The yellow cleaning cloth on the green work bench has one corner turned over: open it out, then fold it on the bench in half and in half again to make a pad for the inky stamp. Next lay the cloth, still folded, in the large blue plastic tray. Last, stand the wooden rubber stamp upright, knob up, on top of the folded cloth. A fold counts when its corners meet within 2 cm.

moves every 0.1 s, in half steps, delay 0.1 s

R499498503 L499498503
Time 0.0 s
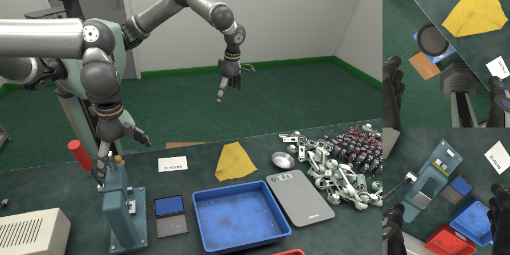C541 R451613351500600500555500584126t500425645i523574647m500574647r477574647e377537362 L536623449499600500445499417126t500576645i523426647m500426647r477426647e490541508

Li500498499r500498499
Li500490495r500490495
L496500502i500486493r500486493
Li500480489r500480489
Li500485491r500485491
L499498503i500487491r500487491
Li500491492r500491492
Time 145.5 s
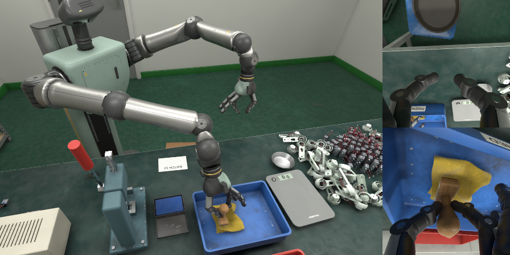C541 R524675342524589461584501554009t500486644i523578645m500513646r477578645e436604397 L558651454502598482600500508022t500521645i523398629m500481647r477398629e500576516

hold
R492500501
hold
R492498501
hold
hold
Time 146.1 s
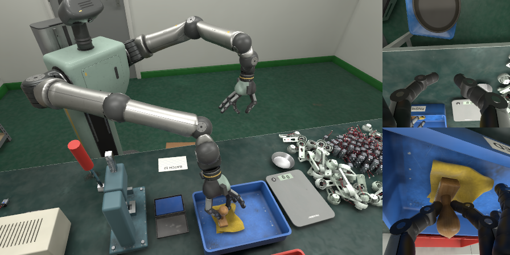C541 R524678342524589461584501554009t500486644i523578645m500513646r477578645e436606397 L558651454502598482600500508022t500521645i523398629m500481647r477398629e500576516

R492500501
R492502501t500508497m500486494
Rt500502499m500496498
Rt500499500m500501500
hold
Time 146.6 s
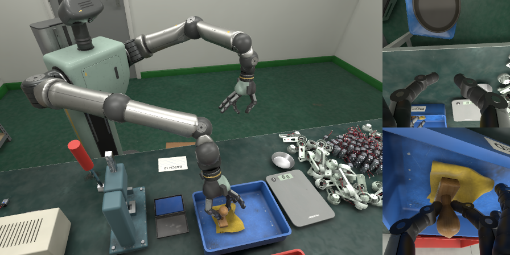C541 R524678342524589461584501554011t500486644i523578645m500514646r477578645e436606397 L558651454502598482600500508022t500521645i523398629m500481647r477398629e500576516

Rt500499500
Rt500499500m500501500
Rt500496500m500503500
Rt500492500i500509495m500507500r500509495
Rt500489500i500515491m500510500r500517491
Rt500487500i500517490m500512500r500517491
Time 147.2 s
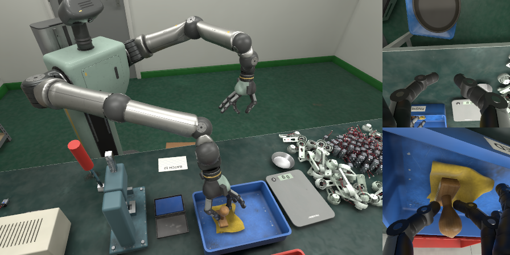C541 R524678342524589461584501554022t500480645i523582643m500519647r477581643e436606397 L558651454502598482600500508022t500521645i523398629m500481647r477398629e500576516

Rt500487500i500516490m500512500r500513492
Ri500511492r500509493
Ri500506495
Ri500503497r500504496
R492494501r500503497
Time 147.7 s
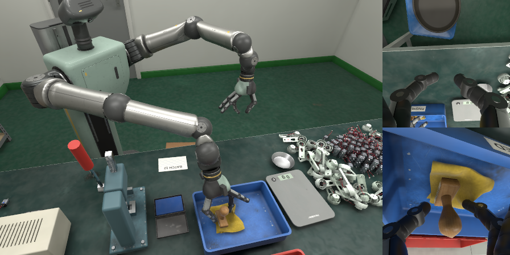C541 R524678342524589461584501554049t500466645i523600632m500532647r477600631e436606397 L558651454502598482600500508022t500521645i523398629m500481647r477398629e500576516

R492478501i500504497
R492462501r500504496
R493454503
R491456504i500501499
R487456505
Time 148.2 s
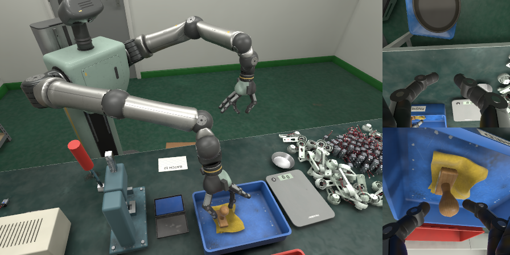C541 R524670342524589461584501554050t500466645i523603629m500533647r477599632e436602397 L558651454502598482600500508022t500521645i523398629m500481647r477398629e500576516

R482452508
R470448517
R458444528
R447440535505498502500
R438450539509494507500e454440463
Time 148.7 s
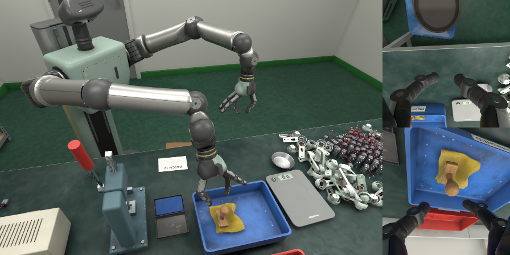C541 R518656347524589461584500554050t500466645i523603629m500533647r477599632e429587388 L558651454501598482600500508022t500521645i523398629m500481647r477398629e500576516

R426456546515488511500e447442461
R418462547519484514500e444444465
R414462549519484514500e444444474
R421468544517486515500e449448487
R449482528513492510500e475470497
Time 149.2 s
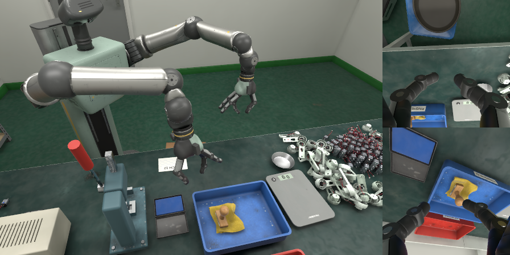C541 R498644360520595476576500564050t500466645i523603629m500533647r477599632e412569376 L558651454501598482600500508022t500521645i523398629m500481647r477398629e500576516

hold
hold
R500502500501500502500
hold
hold
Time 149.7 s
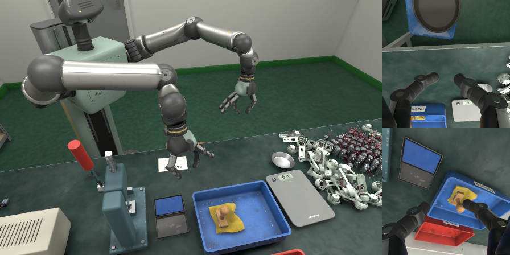C541 R494643362517597480575501566050t500466645i523603629m500533647r477599632e408565375 L558651454501598482600500508022t500521645i523398629m500481647r477398629e500577516

hold
hold
hold
hold
hold
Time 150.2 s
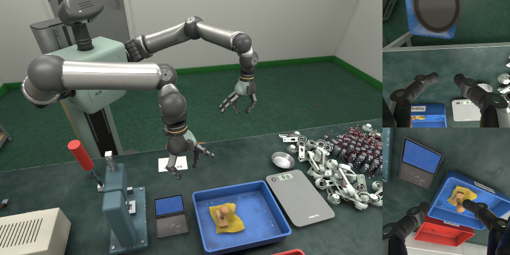C541 R494643362517597480575501566050t500466645i523603629m500533647r477599632e408565375 L558651454502598482600500508022t500521645i523398629m500481647r477398629e500577516

hold
hold
hold
hold
hold
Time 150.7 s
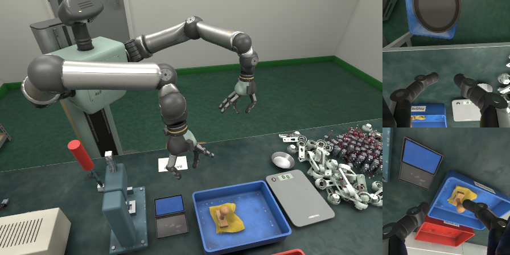C541 R494643362517597480575501566050t500466645i523603629m500533647r477599632e408565375 L558651454502598482600500508022t500521645i523398629m500481647r477398629e500577516

done
